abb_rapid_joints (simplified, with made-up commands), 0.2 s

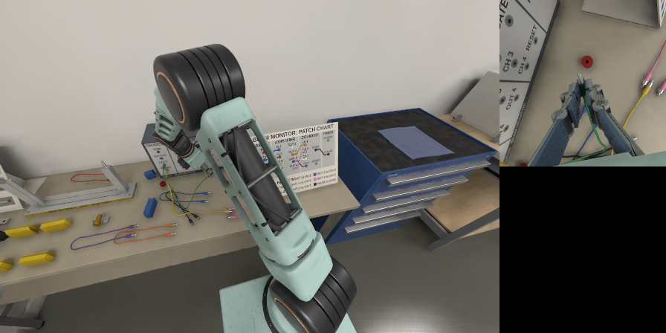R joints -29 38 -1 96 -28 49 105, 547 155 130, 19 -32 -93, -85 -53 1, 11. Torso joints 419. Base. Head -14 46. Camera -2 115 707, 68 -17 -72, -25 -97 0
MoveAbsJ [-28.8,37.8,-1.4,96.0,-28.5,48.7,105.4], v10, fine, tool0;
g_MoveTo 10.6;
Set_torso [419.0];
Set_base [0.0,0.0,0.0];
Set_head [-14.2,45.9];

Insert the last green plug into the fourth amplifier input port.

MoveAbsJ [-28.0,38.0,2.8,96.6,-33.5,43.6,97.4], v200, fine, tool0;
g_MoveTo 0.0;
Set_base [0.2,0.1,0.0];
Set_head [-14.2,45.8];
